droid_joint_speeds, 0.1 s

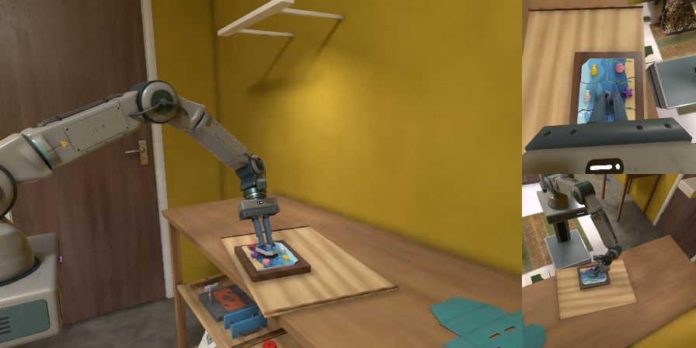R joints -13 61 1 69 -31 65 -53, 680 42 66, -6 -48 -87, -99 12 0, 13. Torso joints 555. Camera 212 -793 423, 48 86 -17, 87 -49 -4

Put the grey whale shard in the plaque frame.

[0.00, 0.00, 0.00, 0.00, 0.00, 0.00, 0.00, 1.00, 0.000]
